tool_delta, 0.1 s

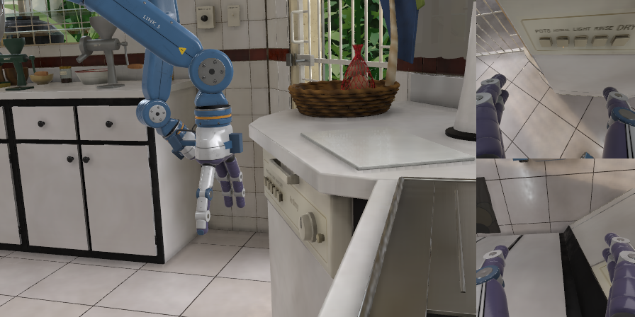R -45 289 946, 1 100 -1, 33 0 94, 126, tips 0 -75 146, 12 74 147, -12 74 147. L -62 344 1467, 64 72 27, 22 17 -96, 126, tips 0 75 145, 12 -74 147, -12 -74 147. Camera 1151, -1 21 98, 100 5 0

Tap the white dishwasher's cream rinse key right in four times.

R501500500500500500500t500500500i500500500m500500500 L499505515505515490500
